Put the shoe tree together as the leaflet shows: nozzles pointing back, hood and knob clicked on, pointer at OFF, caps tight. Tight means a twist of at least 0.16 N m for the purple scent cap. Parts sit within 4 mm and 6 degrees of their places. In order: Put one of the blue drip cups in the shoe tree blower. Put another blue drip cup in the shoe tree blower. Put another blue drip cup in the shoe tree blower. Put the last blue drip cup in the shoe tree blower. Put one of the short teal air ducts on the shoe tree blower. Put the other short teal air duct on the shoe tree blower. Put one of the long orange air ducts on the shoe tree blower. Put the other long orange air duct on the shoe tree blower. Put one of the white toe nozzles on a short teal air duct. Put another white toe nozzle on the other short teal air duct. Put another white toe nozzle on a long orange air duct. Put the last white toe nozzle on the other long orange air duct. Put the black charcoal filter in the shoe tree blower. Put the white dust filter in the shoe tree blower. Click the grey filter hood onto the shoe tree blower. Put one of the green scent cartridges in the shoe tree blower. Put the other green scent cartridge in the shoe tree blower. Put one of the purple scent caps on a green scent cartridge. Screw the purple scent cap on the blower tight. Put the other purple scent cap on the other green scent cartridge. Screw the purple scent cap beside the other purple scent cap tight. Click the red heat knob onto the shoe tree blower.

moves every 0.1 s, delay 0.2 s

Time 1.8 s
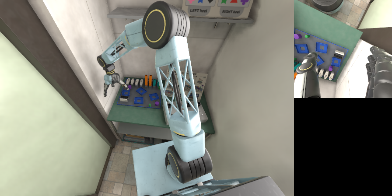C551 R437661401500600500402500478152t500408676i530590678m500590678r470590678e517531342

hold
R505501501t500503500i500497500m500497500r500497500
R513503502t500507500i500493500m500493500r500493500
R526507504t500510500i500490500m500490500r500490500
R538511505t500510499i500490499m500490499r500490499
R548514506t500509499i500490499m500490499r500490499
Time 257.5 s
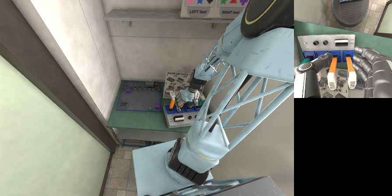C551 R573665366497600500400497498063t500455676i530543678m500541678r470543678e558507297

R472493559500524501500
R471503562500524500500i500499500
R469507563500524500500
R469510564501524500500
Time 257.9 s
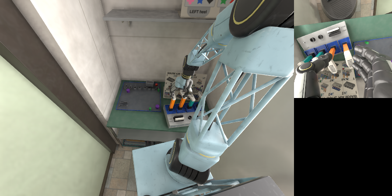C551 R561657390497600500405497532062t500456676i530542678m500541678r470542678e555509306

R470512563501523500500
R472515561501523500500e486523550
R473518559501524500500
R473519558501524500500
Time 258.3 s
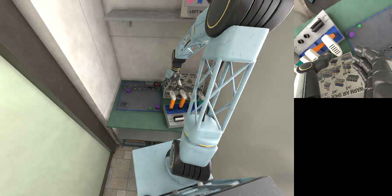C551 R550662415497600500421498561062t500456676i530542678m500541678r470542678e553518327

R472519559502524500500
R472521561502523500500
R472525560501523500500
R473529557501524500500
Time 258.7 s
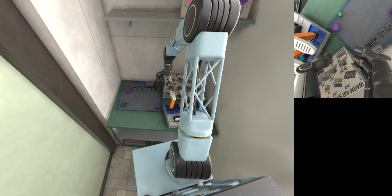C551 R540668436498600501442498582062t500456676i530542678m500541678r470542678e547526341

R474532555502524499500
R475534554502523499500
R475534553501523500500
R477533551501523500500
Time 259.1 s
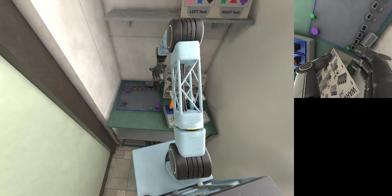C551 R528681461499600501476499597062t500456676i530542678m500541678r470542678e535548364

R477532550502522500500e486554534
R479530548502519500500e491555531
R481529545502516500500e491556528
R482528541501513500500
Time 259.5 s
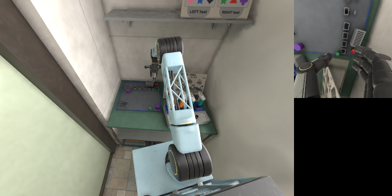C551 R519693481500600501506499600062t500456676i530542678m500541678r470542678e528571378

R483534534501510500500
R487544528502507500500
R492545518502504500500
R496537508
